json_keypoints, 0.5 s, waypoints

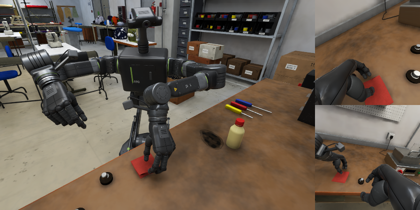R 651 -87 163, -10 43 -89, 90 42 10, 17, tips 15 24 125, 15 70 126, 6 44 74, -10 40 66, -22 40 59. L 681 124 36, 7 -30 -95, -81 -58 12, 30, tips 15 -24 124, 24 -69 125, 6 -69 125, -10 -41 64, -21 -38 58. Camera 1030 183 451, -87 -9 -49, -10 99 1
{"right": {"points": [663.2, -139.5, 270.4, 633.9, -95.2, 161.1, 667.6, -79.5, 164.9], "thumb": [14.9, 24.4, 124.5], "index": [15.0, 69.6, 125.8], "middle": [6.3, 43.8, 74.4], "ring": [-10.0, 40.0, 65.8], "little": [-21.5, 39.5, 59.2]}, "left": {"points": [672.4, 160.5, 149.6, 661.1, 109.7, 38.7, 701.3, 138.5, 32.6], "thumb": [14.9, -24.4, 124.2], "index": [23.9, -69.0, 125.4], "middle": [5.9, -69.5, 125.1], "ring": [-10.0, -41.1, 63.8], "little": [-20.9, -38.5, 58.3]}}

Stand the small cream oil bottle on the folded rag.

{"right": {"points": [663.2, -139.2, 270.4, 633.9, -95.0, 161.1, 667.6, -79.3, 164.9], "thumb": [15.1, 24.6, 124.4], "index": [14.6, 70.1, 125.9], "middle": [6.2, 43.8, 74.2], "ring": [-9.9, 40.1, 65.5], "little": [-21.3, 39.5, 59.3]}, "left": {"points": [654.6, 203.4, 268.5, 633.0, 179.2, 150.3, 677.8, 202.4, 148.1], "thumb": [15.2, -24.5, 124.4], "index": [23.6, -69.5, 125.6], "middle": [5.9, -69.8, 125.1], "ring": [-9.9, -40.0, 65.8], "little": [-21.2, -39.4, 59.3]}}
